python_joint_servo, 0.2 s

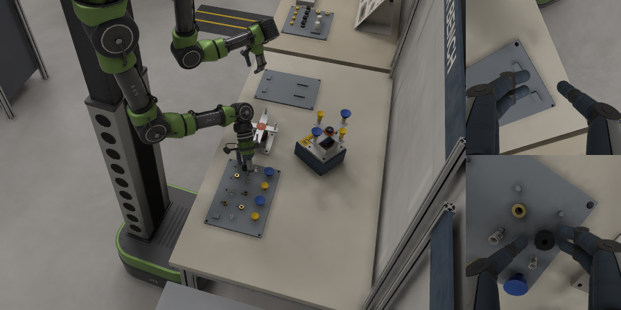R joints -49 3 77 -39 -88 -76, 379 14 27, 0 0 -100, -63 78 0, 41, tips 0 -30 145, 12 28 146, -12 28 146. L joints 46 -9 104 -40 -105 -81, 246 489 120, 0 0 -100, -89 46 0, 36, tips 0 27 145, 12 -26 147, -12 -26 146. Torso joints 841. Base. Camera 709 -1020 1374, -22 61 -76, 94 35 1
right.servo_j([-0.850, 0.046, 1.340, -0.687, -1.540, -1.323])
right.gripper.move(0.041)
right.move_thumb(0.000, -0.030, 0.145)
right.move_index(0.012, 0.028, 0.146)
right.move_middle(-0.012, 0.028, 0.146)
left.servo_j([0.797, -0.150, 1.821, -0.696, -1.832, -1.409])
left.gripper.move(0.036)
left.move_thumb(0.000, 0.027, 0.145)
left.move_index(0.012, -0.026, 0.147)
left.move_middle(-0.012, -0.026, 0.146)
torso.move(0.841)
base.move(0.000, 0.000, 0.000)

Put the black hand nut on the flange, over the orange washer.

right.servo_j([-0.849, 0.046, 1.340, -0.687, -1.538, -1.324])
right.gripper.move(0.036)
right.move_thumb(0.000, -0.026, 0.145)
right.move_index(0.012, 0.025, 0.146)
right.move_middle(-0.012, 0.024, 0.146)
